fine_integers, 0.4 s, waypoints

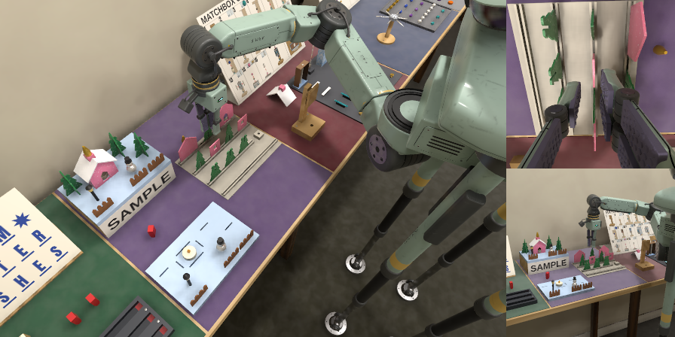R 681 77 141, 0 1 -100, 97 -23 0, 20. Base. Camera 305 590 827, 25 -52 -82, -90 -44 0
68084,7714,14118,-24610,-19475,-93,1958,0,0,0

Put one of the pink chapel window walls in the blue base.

68517,7086,5237,-24357,-19831,-10,1958,-4,-16,0
